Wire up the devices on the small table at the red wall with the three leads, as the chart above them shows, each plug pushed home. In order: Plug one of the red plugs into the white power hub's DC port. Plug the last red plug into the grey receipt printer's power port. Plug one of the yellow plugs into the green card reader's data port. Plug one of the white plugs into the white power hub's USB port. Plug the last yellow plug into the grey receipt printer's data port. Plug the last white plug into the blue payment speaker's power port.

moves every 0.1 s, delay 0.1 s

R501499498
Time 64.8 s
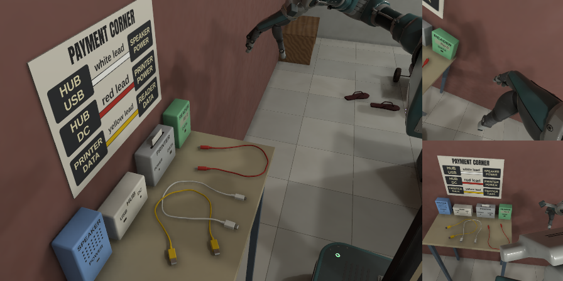C538 R546618519500600500410500543096t515488623i521606624m504606625r487607622l472604602e630592559

Rm500498500
Ri498500500m500481499r500489501l500498501
R500500499i496500500m500456485r500458494l502476507
Ri495500500m502445462r502437467l506446496
Rm502459456r503449447l507439468
Ri498500500m502482469r502477457l505461455
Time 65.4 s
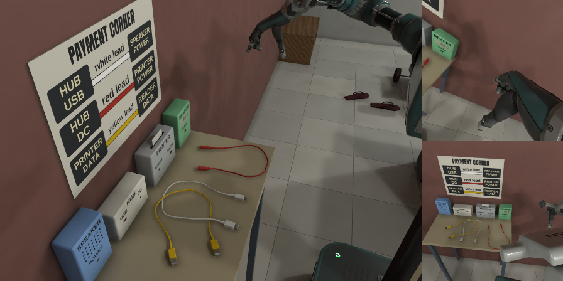C538 R546618519500600500410500543076t515488623i517605624m505553599r488550603l476563606e630592559

Rl501489465
Rm500499494r500500496l500500486
Rm500500495r500500498l501500497
Rr500500498l501500498
R501500497499501500500r500500498
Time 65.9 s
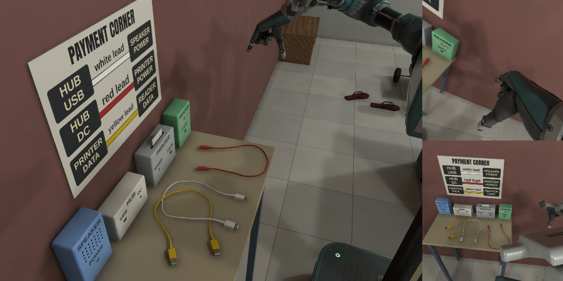C538 R546618519500600500410500543072t515488623i515605624m506543575r490540570l479538563e630592559

R500501494496502501500r500500498l500500498
R500501491493502501500r500500498l500500498
R500501489491503501500e503500501
R499501487489505501500l500501499e503498501
R499501484486506501500r500501499e504501502
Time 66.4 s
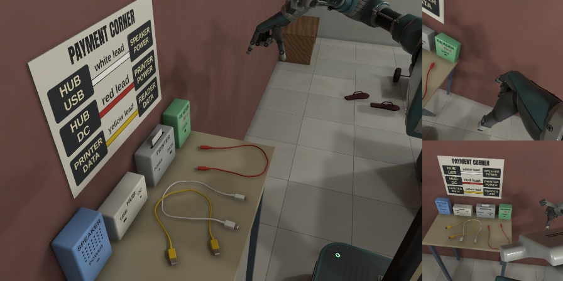C538 R545619515498599488412504547072t515488623i515605624m506543574r490539567l479538560e631592559

R499502482482507501500e505503502
R499501480480509500500e504505502
R499499479477511500500e505505502
R499497476475512499500e505503502
R499495476472513497500e504503501
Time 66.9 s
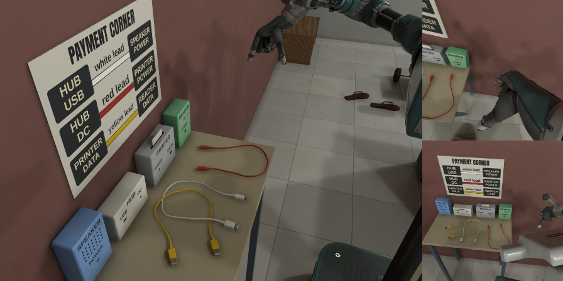C538 R544619504492588453421523557072t515488623i515605624m506543574r490540566l479539560e632594560

R499493475470515496500e506503502
R498490476468517495500e506505502
R498487477466518492500e506504502
R497484478463519490500e506506502
R497481481461520488500
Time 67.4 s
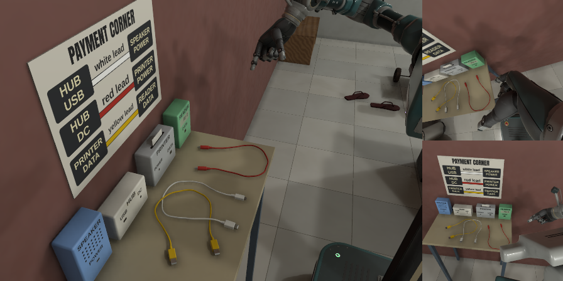C538 R542612490478548415444564552072t515488623i515606624m506543574r490540566l479539560e635596561

R496479484460521485500e507505503
R494477488458521482500e508502503
R493475492456522480500e507503502
R491473497454522478500e509505503
R490472503452521476500e508505502
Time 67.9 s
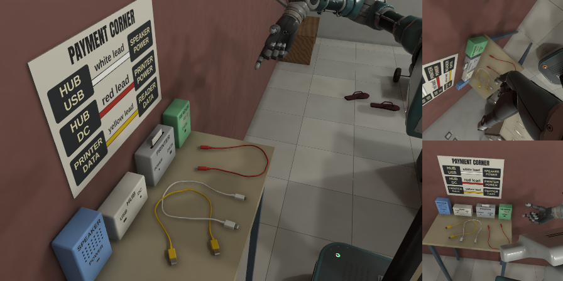C538 R537598483446489417483599498072t515488623i515606624m506543574r490540566l479539560e638598562

R488472509449520475500e508505502
R485472515446520474500
R483472523443520473500
R482473532440520474500
R482478540439520476500
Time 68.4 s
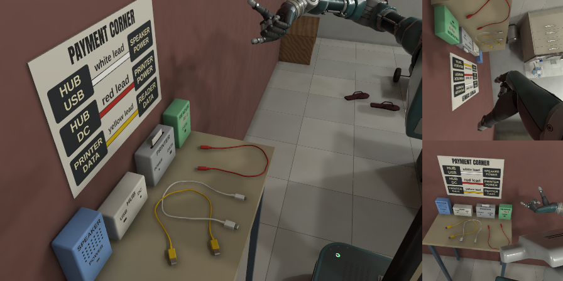C538 R528581495409466475506550413072t515488623i515606624m506543574r490540566l479539560e642600563

R483485547439520479500
R485492551441520482500
R489500552444519484500
R493508553446520486500e508507501
R497516553447521488500e508504501
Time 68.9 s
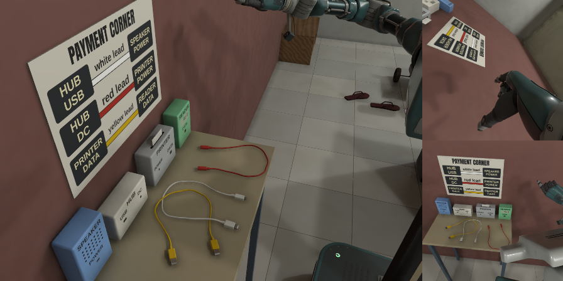C538 R519579525405508529471447420072t515488623i515606624m506543574r490540566l479539560e646602563

R501522551449522489500
R506529548452522490500
R511533544455523491500e505504500
R515536539457524492500e507501501
R519537533460524493500e505503500
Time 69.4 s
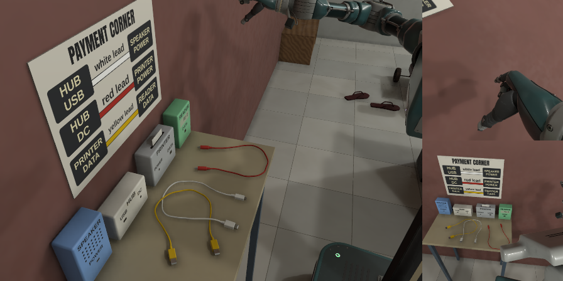C538 R523596553426558534442419509072t515488623i515606624m506543574r490540566l479539560e650604564

R522538528464525493500e504503500
R524537524468525493500e503502500
R526536519471524493500e503502500
R528534514474523494500e504502500
R529530510478523494500e503501500
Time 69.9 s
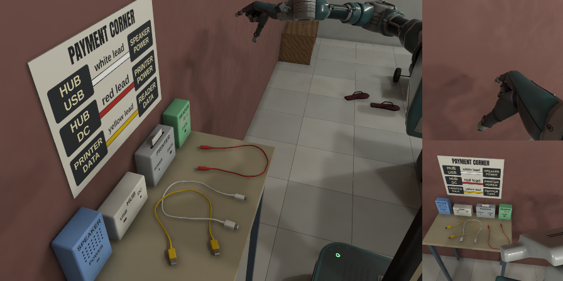C538 R537617566445582517456455577072t515488623i515606624m506543574r490540566l479539560e653605564

R528527507481521493500e503502500
R526523504483519493500e502501500
R524520503486518494500e501500500
R523516501489516494500
R520513500491513495500
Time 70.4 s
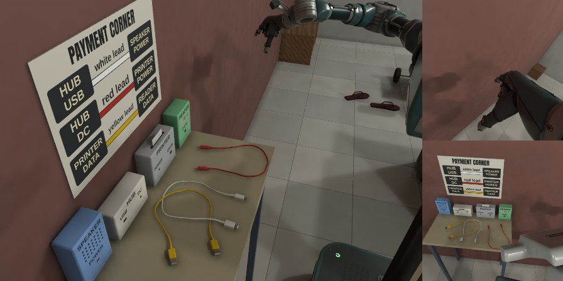C538 R552632570459591506487488598072t515488623i515606624m506543574r490540566l479539560e654606564

R517511499493510496500
R514508499494508496500
R510505499496506497500
R506503498498504498500
hold
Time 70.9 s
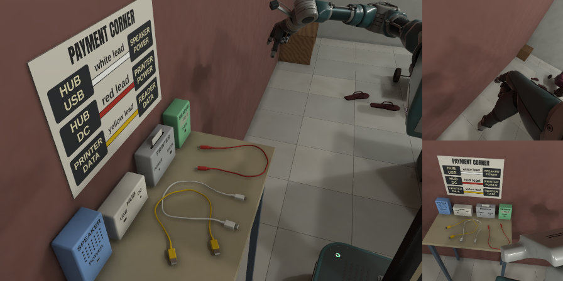C538 R560637570465594501503500600072t515488623i515606624m506543574r490540566l479539560e655606564

hold
hold
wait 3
R501498498
hold
R501499498
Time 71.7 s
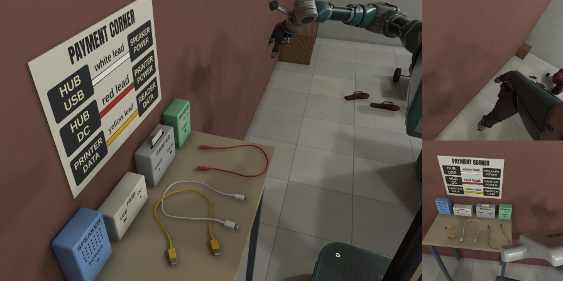C538 R560637569466594501503500600072t515488623i515606624m506543574r490540566l479539560e655606564

hold
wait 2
B500504500
B499512500
B498521500
B497528500
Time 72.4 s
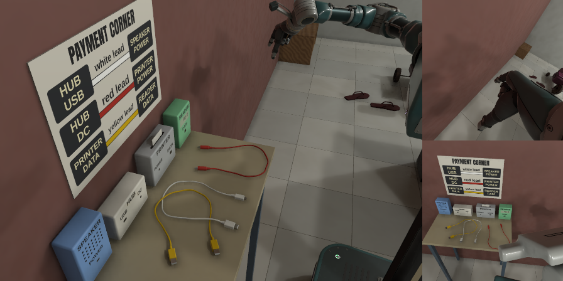C538 R559637565466594501503500600072t515488623i515606624m506543574r490540566l479539560e653606559

B496535500
B496542500
B495548500
B495553500
B495558500
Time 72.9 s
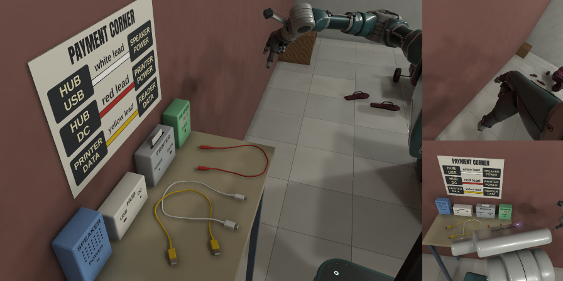C538 R550637542466594501503500600072t515488623i515606624m506543574r490540566l479539560e645606537

B494562500
B494565500
B494567500
B494569500
B493570500
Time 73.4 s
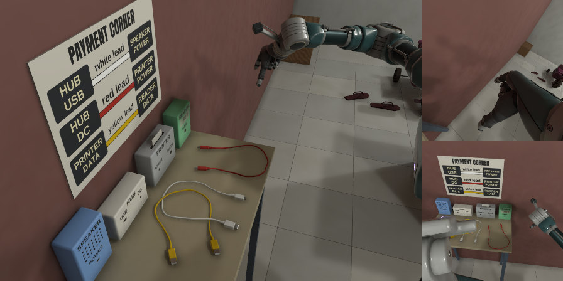C538 R538637509466594501503500600072t515488623i515606624m506543574r490540566l479539560e632606503

B493570500
B493569500
B493567500
B494564500
B494561499
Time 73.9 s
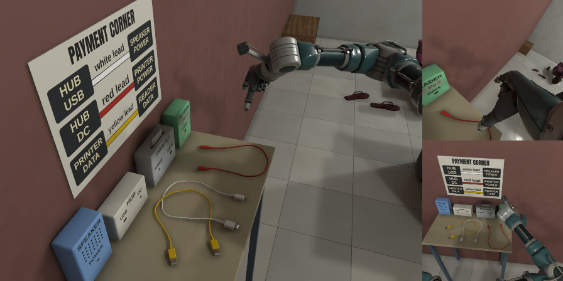C538 R525637473466594501503500600072t515488623i515606624m506543574r490540566l479539560e620606468

B495556499
B495551500
B496545500
B496539500
B497532500
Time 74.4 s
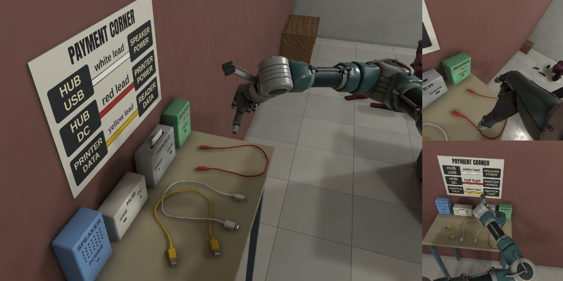C538 R515637448466594501504500600072t515488623i515606624m506543574r490540566l479539560e611606442

B498525500
B499517500
B499509500
hold
hold
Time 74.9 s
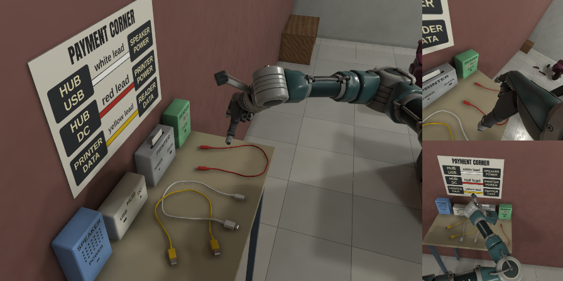C538 R513637440466594501504500600072t515488623i515606624m506543574r490540566l479539560e608606434

hold
hold
hold
hold
hold
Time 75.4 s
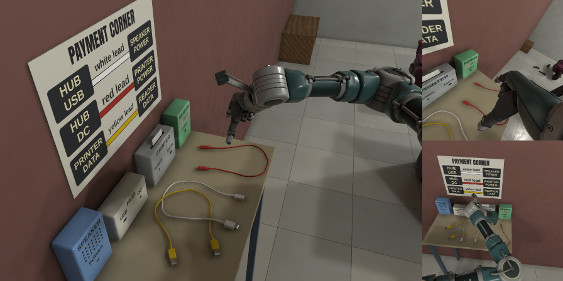C538 R513637440466594501504500600072t515488623i515606624m506543574r490540566l479539560e608606435

hold
R499508498t500505501i500496501
R496517498t500510502i500490502
R492529498t500512501i500489501
R491536498t500511499i500487496
R491539497t500510494i500489491
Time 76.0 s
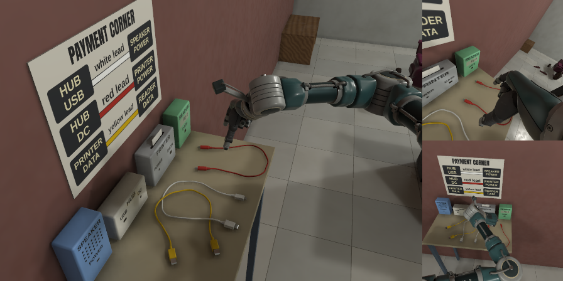C538 R510646440466594501504500600055t515499625i516594625m506543574r490540566l479539560e606611434

R492535497t500511488i500488485
R495524498t501512484i501489486
R497513498t501510487i501489491
R499506499t501512493i501490497
R499504498t500503498i500499499
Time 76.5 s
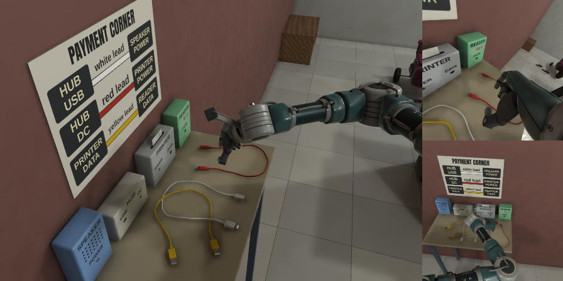C538 R507660440466594501504500600027t517517608i517574608m506543574r490540566l479539560e603616433

Rt500510497i501492497m500500498r500500498l500500498
Rt500502500i500498500m500500501r500500499l501500500
Rm500500501r500500501
Rt501500501r500500501l500500501
Rt500505498i501494498m500500498r500500499l500500499
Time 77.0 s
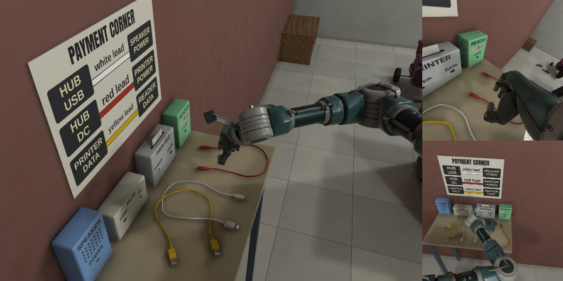C538 R506661439466594501504500600018t517524607i517569607m506543574r490540566l479539560e603616433

Rt500501500i500500501m501500500r500500499l500499500
Ri500501500m500500501r500500501l501500500
Rm500500501r500500501l500500501
R500500499i500501500e500496501
R494506500500501500500
